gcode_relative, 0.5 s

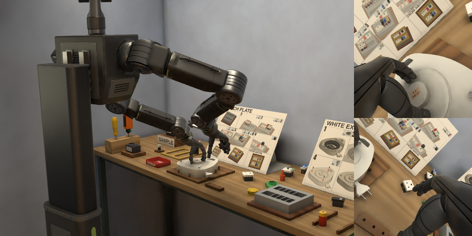R 473 -230 153, 0 0 -100, 98 -21 0, 81, tips 13 -11 103, 20 89 104, 5 89 105, -8 34 55, -17 33 50. L 584 -38 63, 0 0 -100, -98 20 0, 57, tips 13 -5 104, 20 -74 105, 6 -74 105, -8 -34 55, -18 -33 50. Base. Camera -1019 -1255 669, 75 63 -20, 64 -77 -3

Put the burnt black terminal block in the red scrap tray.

T2 G91 G1 X0.3 Y0.2 Z-0.4 A0.0 B0.0 C0.0 S45.2
T2 M100 (thumb) 0.0 -6.3 0.1
T2 M100 (index) 0.0 6.3 0.0
T2 M100 (middle) 0.0 4.6 0.1
